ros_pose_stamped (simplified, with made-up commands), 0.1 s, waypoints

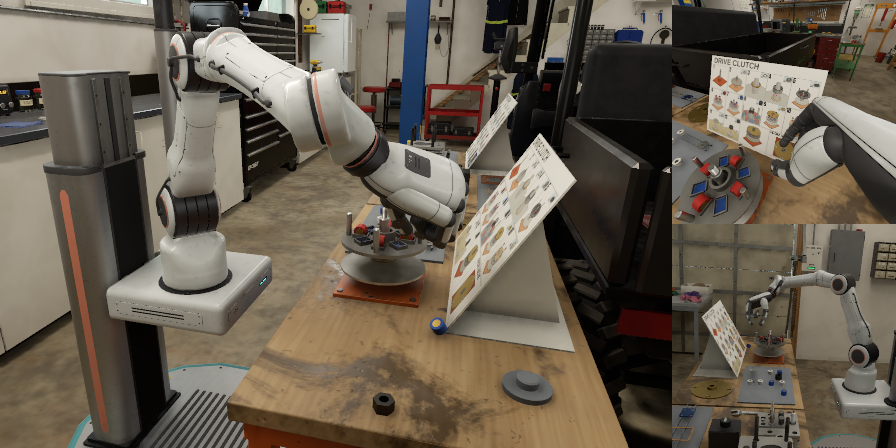R 599 -206 157, -4 57 -82, 99 12 4, 14, tips 21 41 177, 22 92 178, 9 62 105, -14 57 94, -30 56 84. Base. Camera 647 -954 419, -23 91 -33, 97 25 1
pose: {position: {x: 0.5988, y: -0.2060, z: 0.1574}, orientation: {x: -0.629, y: -0.718, z: -0.212, w: 0.210}}
gripper: {position: 0.0145}
thumb: {thumb_x: 0.0210, thumb_y: 0.0409, thumb_z: 0.1768}
index: {index_x: 0.0216, index_y: 0.0917, index_z: 0.1782}
middle: {middle_x: 0.0093, middle_y: 0.0615, middle_z: 0.1054}
ring: {ring_x: -0.0139, ring_y: 0.0574, ring_z: 0.0937}
little: {little_x: -0.0301, little_y: 0.0557, little_z: 0.0843}
base: {forward: 0.0000, left: 0.0000, turn_left: 0.000}

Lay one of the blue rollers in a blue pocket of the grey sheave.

pose: {position: {x: 0.6024, y: -0.2140, z: 0.1539}, orientation: {x: -0.660, y: -0.689, z: -0.223, w: 0.200}}
gripper: {position: 0.0147}
thumb: {thumb_x: 0.0210, thumb_y: 0.0403, thumb_z: 0.1769}
index: {index_x: 0.0209, index_y: 0.0922, index_z: 0.1783}
middle: {middle_x: 0.0092, middle_y: 0.0614, middle_z: 0.1052}
ring: {ring_x: -0.0139, ring_y: 0.0574, ring_z: 0.0938}
little: {little_x: -0.0302, little_y: 0.0561, little_z: 0.0841}
base: {forward: 0.0001, left: 0.0001, turn_left: 0.000}
